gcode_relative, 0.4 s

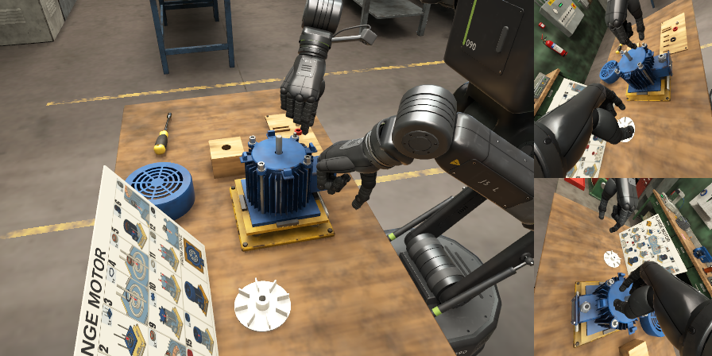R 496 64 249, 1 0 -100, 55 83 1, 8, tips 15 30 124, 15 63 125, 6 44 74, -9 41 66, -21 39 60. L 494 283 243, 0 0 -100, -57 82 0, 22, tips 15 -21 124, 15 -72 125, 6 -44 74, -10 -40 66, -21 -39 59. Base. Camera 719 756 702, -15 -76 -64, -98 20 -1

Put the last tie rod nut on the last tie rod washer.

T1 G91 G1 X-20.2 Y-92.1 Z-33.0 A0.1 B0.1 C-7.8 S10.0
T1 M100 (index) 0.0 1.3 0.1
T2 G91 G1 X-0.4 Y-0.4 Z0.3 A0.0 B0.0 C0.0 S21.9
